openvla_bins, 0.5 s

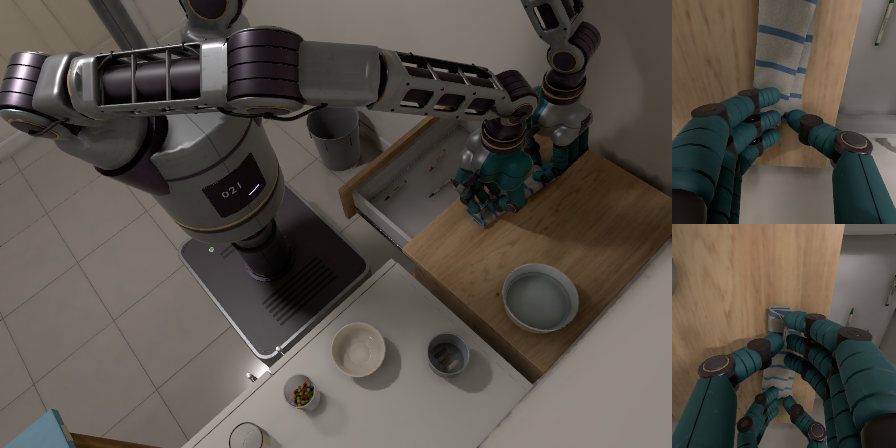R 374 -59 1146, 18 48 86, -65 -60 47, 0, tips 0 -15 230, 37 12 233, 0 14 234, -37 12 233. L 529 -163 1211, 19 52 83, -64 -58 51, 8, tips 0 19 231, 37 -17 234, 0 -17 234, -37 -19 234. Camera 1220, -15 -49 -86

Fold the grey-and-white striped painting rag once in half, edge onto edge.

135 134 112 125 131 127 0 128 128 128 128 128 128 128 127 129 128 128 128 133 133 124 129 126 129 50 128 135 128 128 126 127 128 122 128 128 127 127
